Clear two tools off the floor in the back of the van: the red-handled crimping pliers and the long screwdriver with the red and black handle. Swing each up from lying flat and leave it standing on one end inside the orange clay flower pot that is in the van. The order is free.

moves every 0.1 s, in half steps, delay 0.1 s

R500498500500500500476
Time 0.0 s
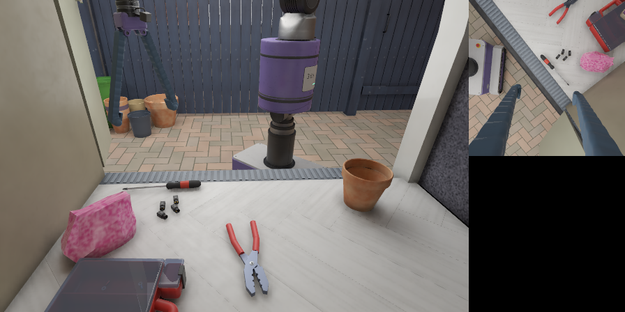C528 R421575464500600500432500426190e483400519

R498504493500504500500
R496518486500510500460
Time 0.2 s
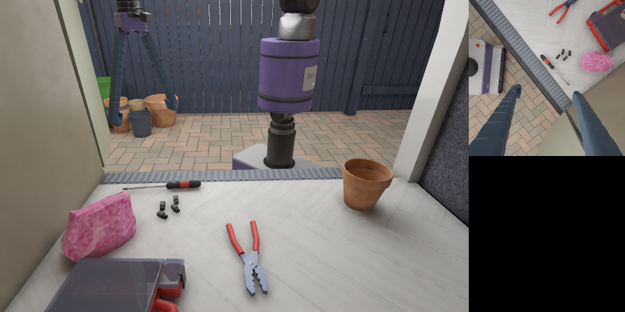C528 R421576464500600500432500427183e483400519

R494526479500520500474
R496524481500530500479
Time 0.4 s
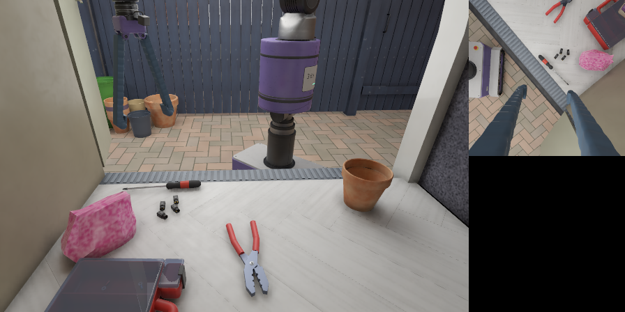C528 R420578463500600500430500429150e482402518

R496520481499536502500
R497520482499538502480
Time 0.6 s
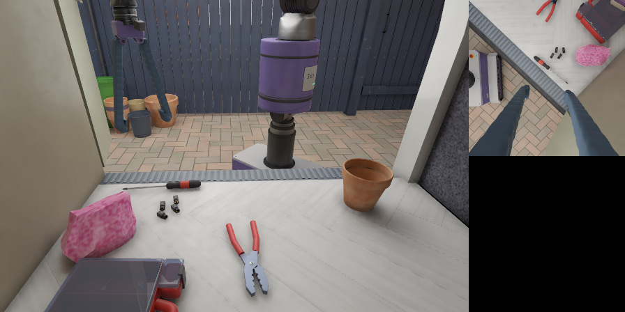C528 R420581460500600500420501440129e481405516

R499520483499538502500
R497518485499538502480
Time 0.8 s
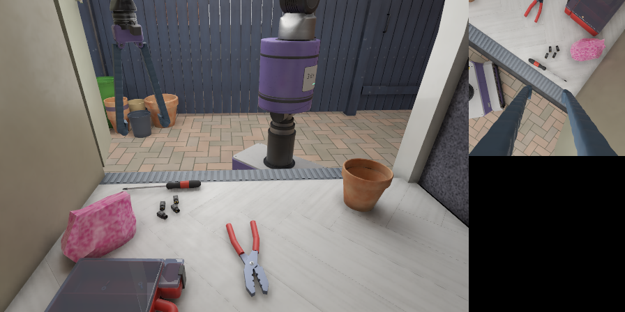C528 R420584458500600500412500452110e480408514

R496516486500538500500
R495518488500538500481
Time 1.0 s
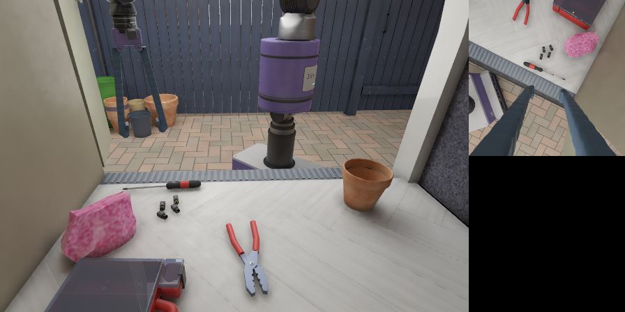C528 R419586456500600500406500465093e480410513

R496520486499538502500
R496518486499536502480
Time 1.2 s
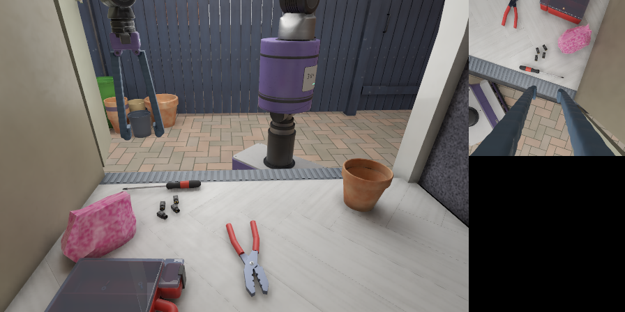C528 R419588455500600501402500479076e479413511

R497518485498536499500
R496516483498538499486
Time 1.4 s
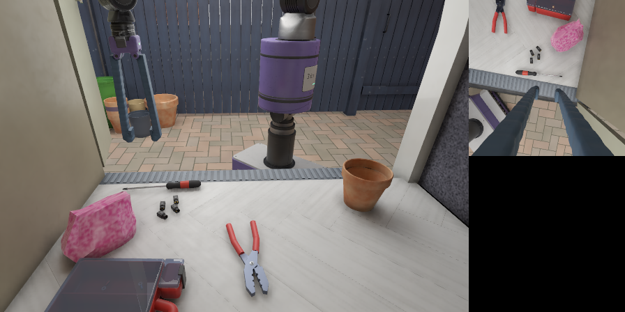C528 R418591453500600501400500493057e479415510

R496514486499538502500
R496516486499538502500
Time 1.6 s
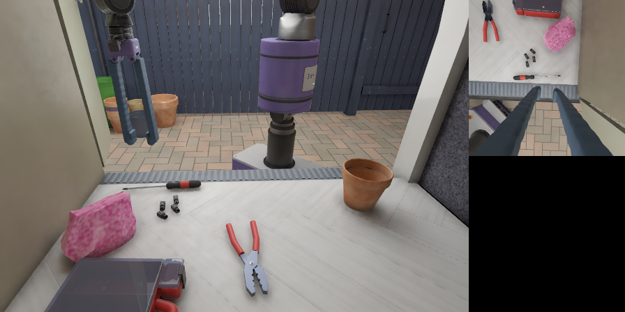C528 R418593452501600500400501507046e478418509

R496516486499538502500
R494516485500536500500
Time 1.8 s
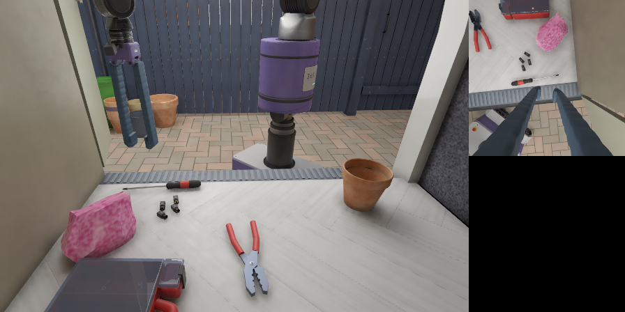C528 R417595450500600500402500522046e478420508

R497518485500536500500
R496520483499538502500
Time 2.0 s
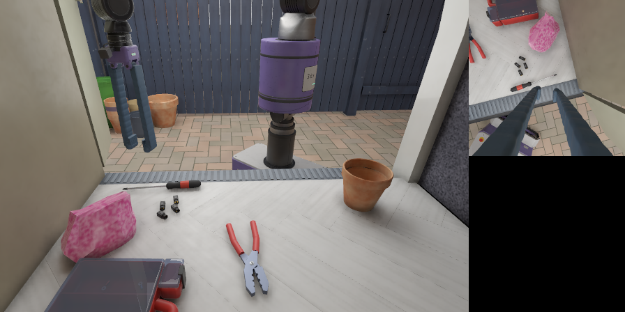C528 R417597449500600500406500535046e477422507

R494516485499538502500
R496516486499538502500
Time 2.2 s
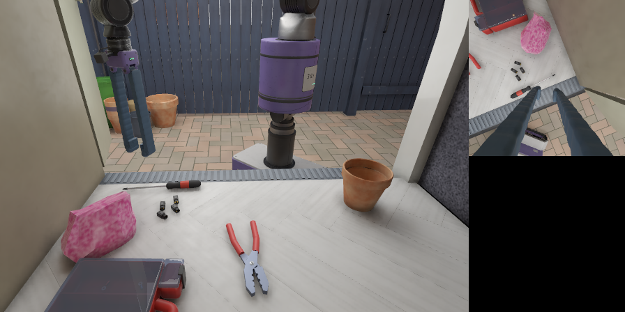C528 R416599447500600500412500548046e477425506

R498518487500538500500
R496514486499536502500
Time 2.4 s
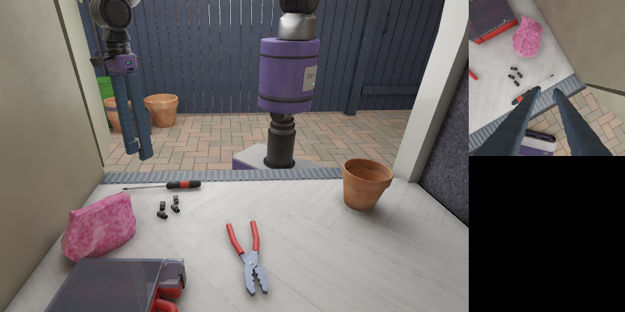C528 R416602446500600500420500560046e476428504

R494516485499536502500
R498518487500538500500
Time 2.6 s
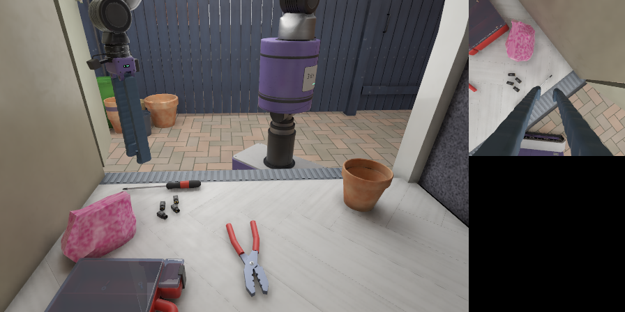C528 R416604444500600500429500571046e476430503

R495516488500538500500
R495516488499538502500
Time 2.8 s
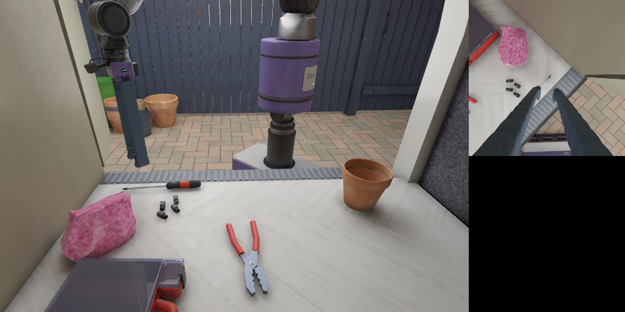C528 R415606442500600501440499580046e476433502

R496518486497538500500
R497520485497538500500
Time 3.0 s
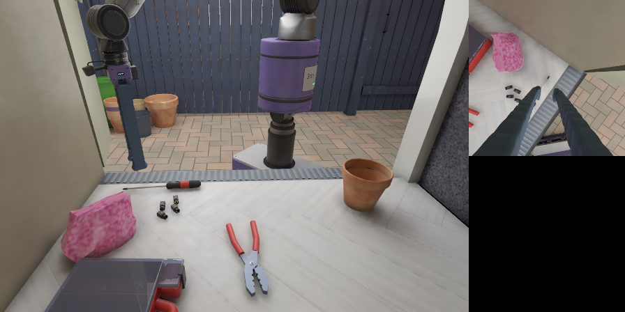C528 R415608441500600501453500588046e475436501

R497520485499536502500
R496520483499536502500
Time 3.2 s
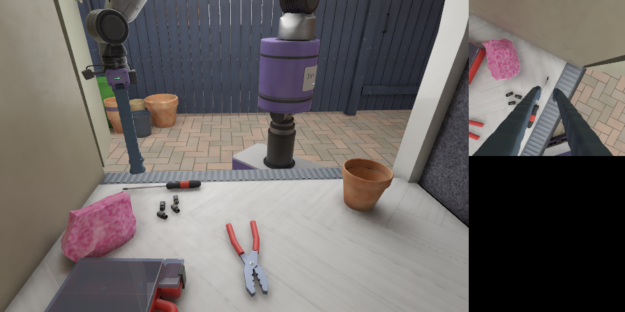C528 R414610439500600500466500594046e475439501

R496524483500532500500
R494526485500524500500
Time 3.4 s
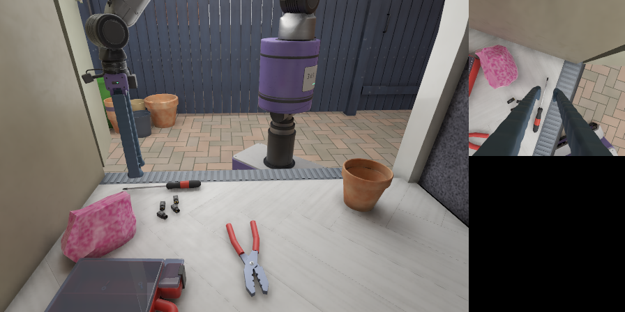C528 R414613438500600500479500598046e475442500

R496522489499514502500
hold
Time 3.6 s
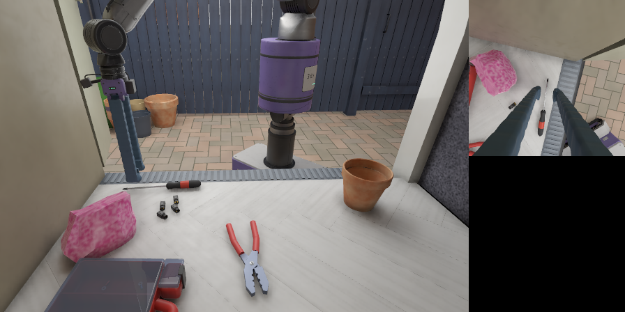C528 R413617436500600501486499599046e474447498

R500496500
hold
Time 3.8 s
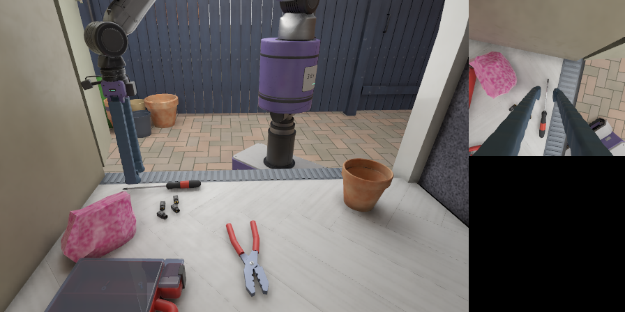C528 R413617436500600500488500599046e474448498

hold
hold
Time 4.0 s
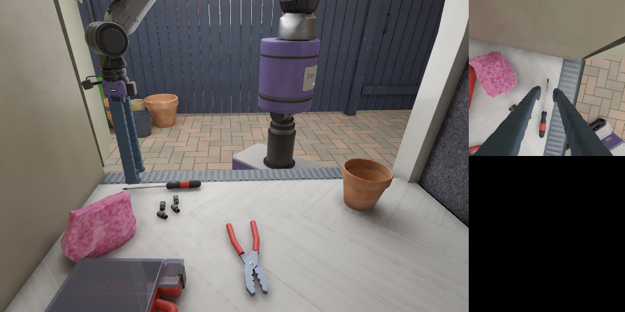C528 R413617436500600500487500599046e474447498

hold
R500494500
hold
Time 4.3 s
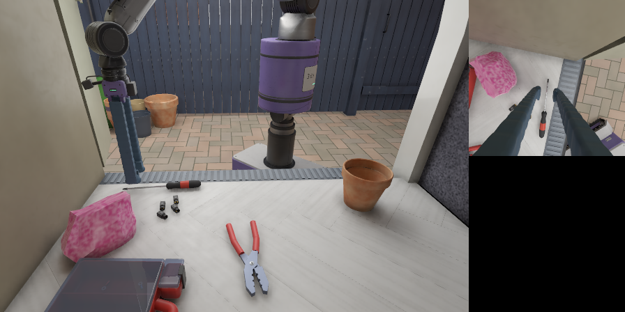C528 R413617436500600500487500599046e474447498

hold
hold
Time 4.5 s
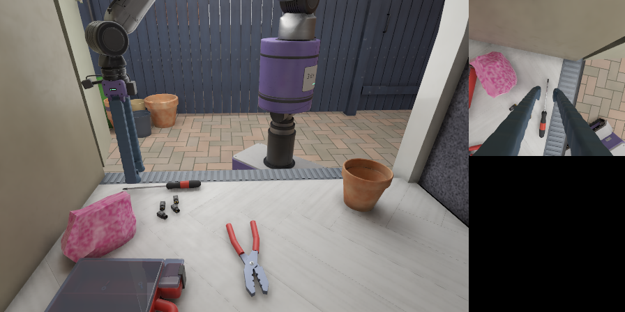C528 R413617436499600500487500599046e475446498

R504512501
R509526502500500500486
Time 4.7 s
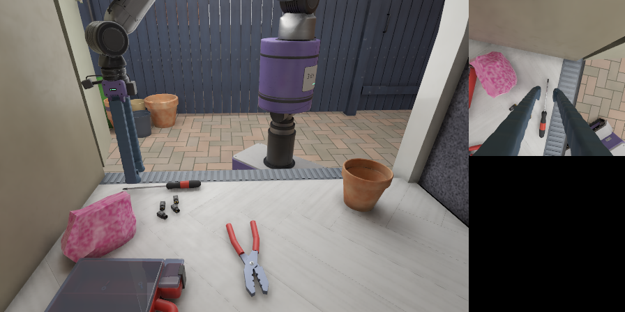C528 R413617436499600500487500599046e475446498

R509540502
R506540502
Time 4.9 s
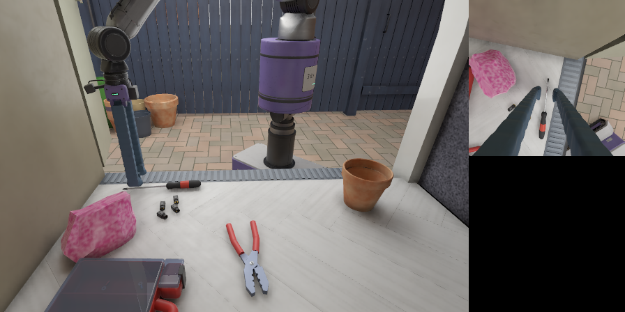C528 R414620436500600500487500599044e474448498

R503534503
R502526501
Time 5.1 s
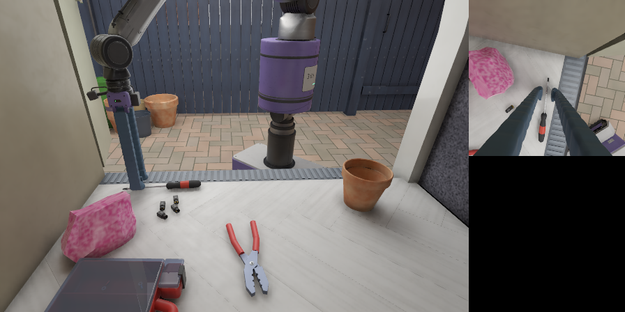C528 R415626436500600500487500599032e474452497

R500518500
R500512500
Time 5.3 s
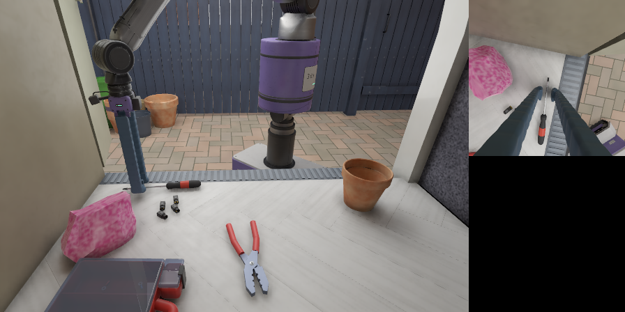C528 R415629436500600500487500599032e474454497

R500506503
R500506503
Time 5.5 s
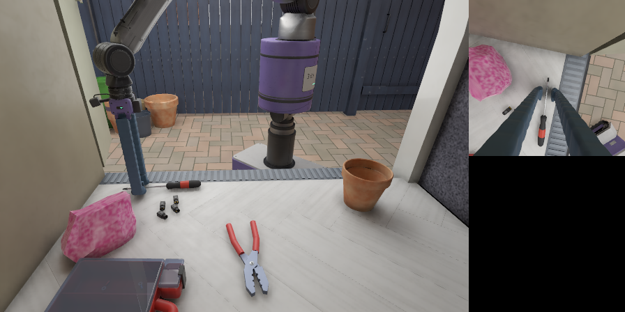C528 R415630436500600500487500599032e474455497

R500506500
R501504498
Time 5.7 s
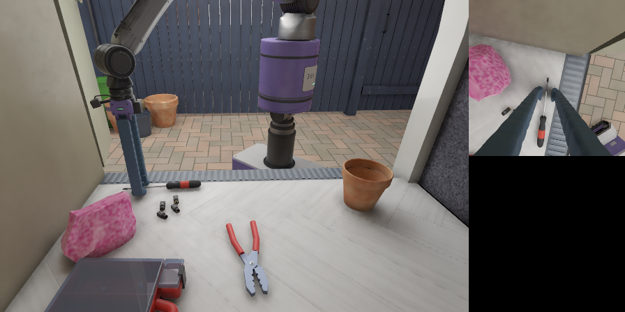C528 R415631437500600500487500599032e474456497

hold
R500500500500500500475
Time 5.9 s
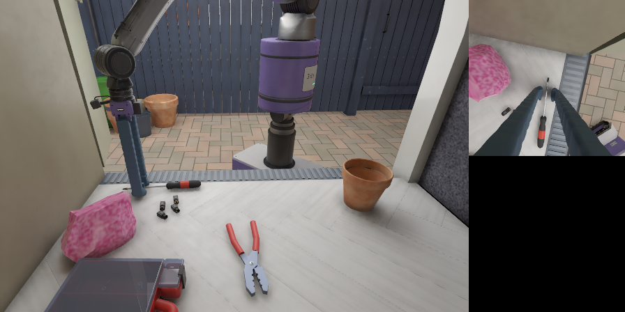C528 R415631437500600500487500599032e474456496

hold
hold
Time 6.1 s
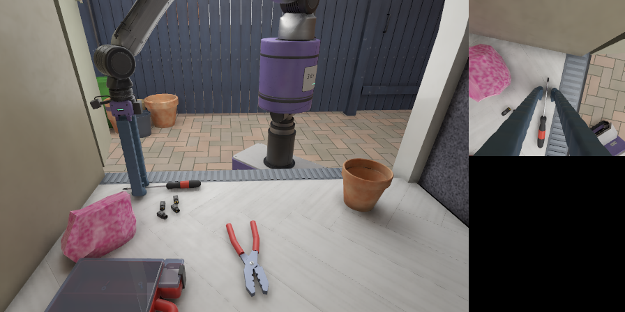C528 R415631437500600500487500599021e474457496

hold
hold
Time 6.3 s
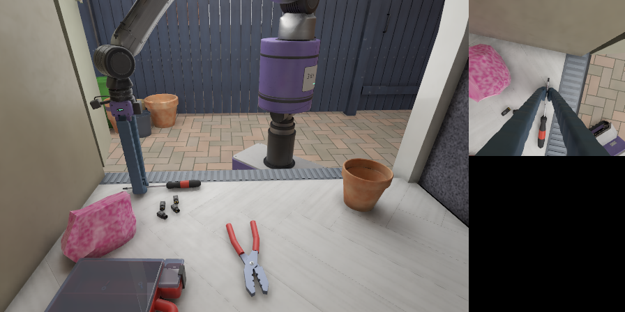C528 R415631437500600500487500599005e473457497

hold
R500486500
R502470501
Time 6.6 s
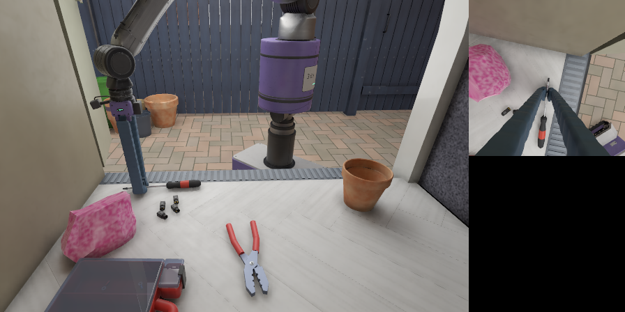C528 R415631437500600500487500599005e473457497

R503446500
R507432501
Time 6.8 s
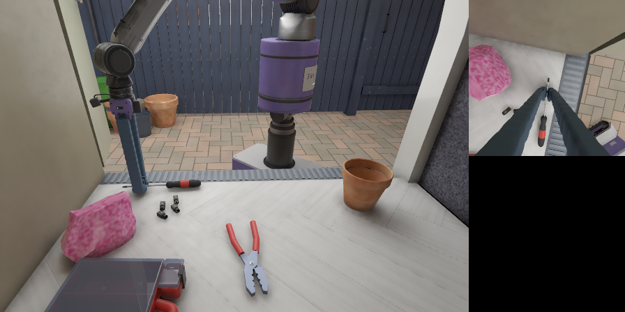C528 R415629437499600500487500599005e474454497

R517416501
R529408503
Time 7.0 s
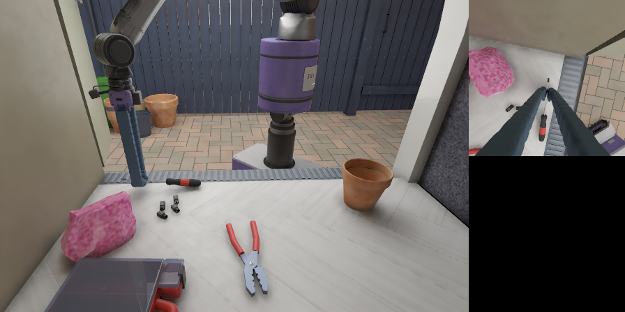C528 R416622437499600499487500599005e475448498

R539406504
R546414507
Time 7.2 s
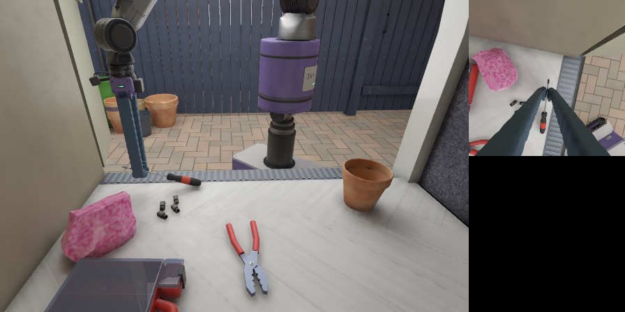C528 R419612437499600499487501599005e478438498

R556422508
R564428507
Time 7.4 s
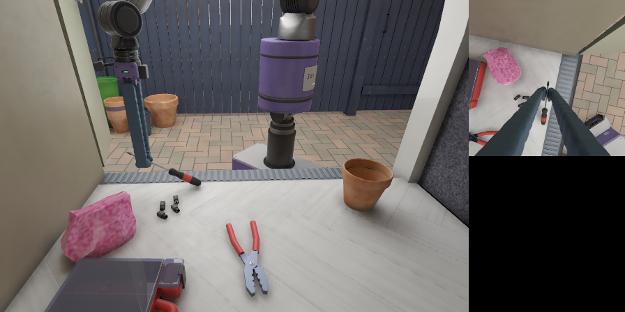C528 R424603438498600499487501599005e481428500

R573434507
R579440509
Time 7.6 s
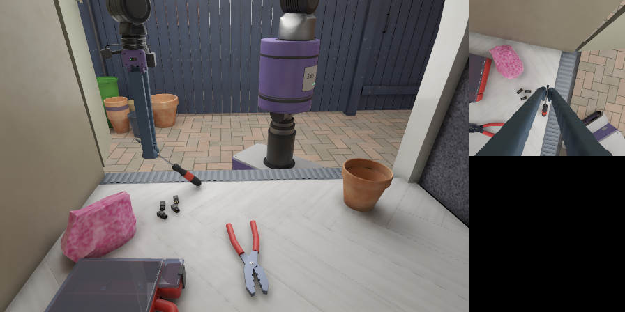C528 R430596438498600499487501599005e486418501

R582442509
R579442509
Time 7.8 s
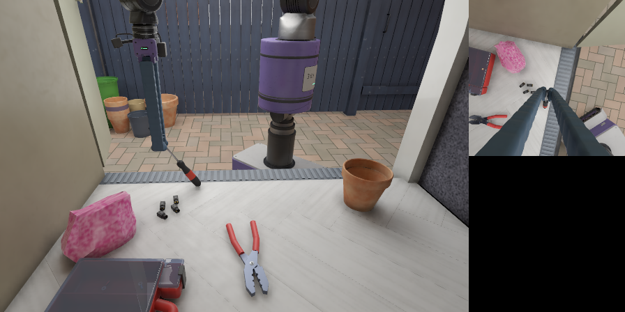C528 R439589439498600499487501599005e492410501

R583434504503498497500
R585430499503496497500
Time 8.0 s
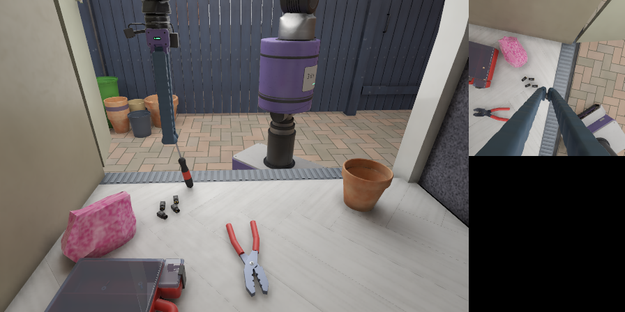C528 R448584440498600499487501599005e498402503

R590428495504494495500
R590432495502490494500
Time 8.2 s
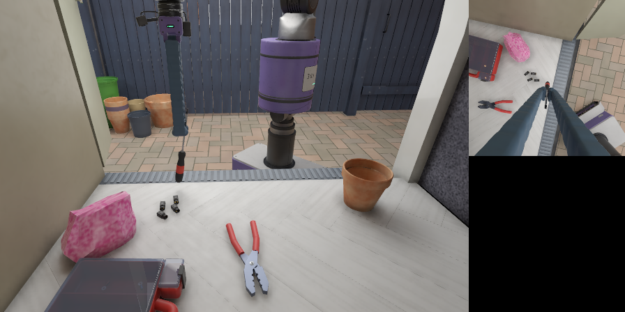C528 R457576440498600499486501599005e504395504

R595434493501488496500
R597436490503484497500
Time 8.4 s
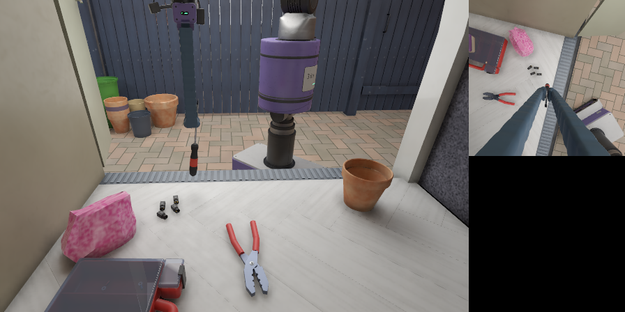C528 R467569440498600499483500598005e511388505

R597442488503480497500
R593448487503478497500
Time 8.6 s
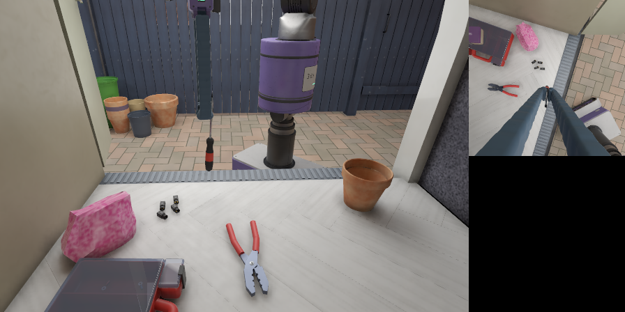C528 R478562439498600499477500597004e519382507

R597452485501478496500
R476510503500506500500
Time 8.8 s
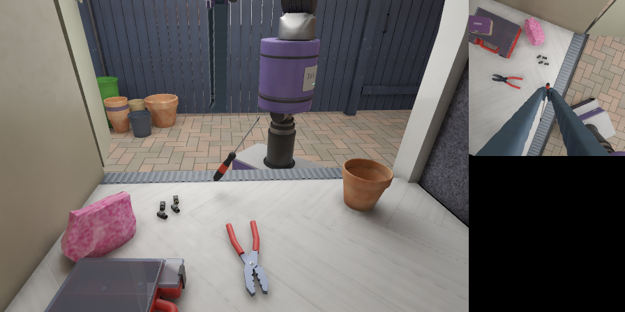C528 R488557437498600500469500595004e526377508

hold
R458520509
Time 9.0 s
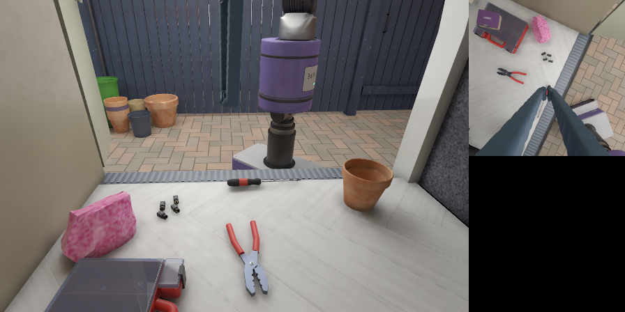C528 R490556437496600499469499595004e527377508

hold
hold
